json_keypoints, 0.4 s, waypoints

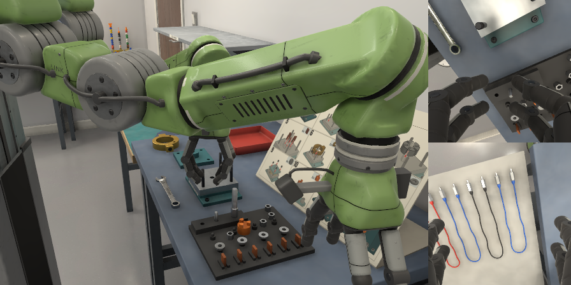R 482 -477 170, 0 0 -100, 0 100 0, 126, tips 18 -74 147, 18 74 147, -18 74 147, -18 -74 147. L 368 -76 107, -4 -12 -99, 96 -27 -1, 27, tips 18 21 146, 18 -21 147, -18 -21 146, -18 21 146. Base. Camera 283 -794 481, 13 92 -38, 99 -14 -1
{"right": {"points": [482.3, -476.8, 290.0, 482.1, -549.8, 170.0, 482.1, -403.7, 170.0], "thumb": [18.4, -73.9, 146.7], "index": [18.4, 73.7, 146.7], "middle": [-18.4, 73.7, 146.7], "ring": [-18.4, -73.7, 146.7]}, "left": {"points": [372.9, -61.7, 225.9, 390.8, -81.9, 106.7, 346.0, -69.6, 106.9], "thumb": [18.4, 21.2, 146.4], "index": [18.4, -21.3, 146.5], "middle": [-18.4, -20.7, 146.4], "ring": [-18.4, 20.7, 146.4]}, "base": [0.0, 0.0, 0.000]}

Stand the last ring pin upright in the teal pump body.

{"right": {"points": [482.0, -476.8, 290.1, 481.8, -549.7, 170.0, 481.8, -403.6, 170.2], "index": [18.4, 73.6, 146.7], "middle": [-18.4, 73.6, 146.7], "ring": [-18.4, -73.6, 146.7]}, "left": {"points": [376.4, -127.7, 191.2, 387.9, -153.9, 72.4, 348.4, -129.2, 72.2], "thumb": [18.4, 21.3, 146.4], "index": [18.4, -21.1, 146.3], "middle": [-18.4, -21.2, 146.3], "ring": [-18.4, 21.2, 146.3]}, "base": [0.0, -0.1, 0.000]}
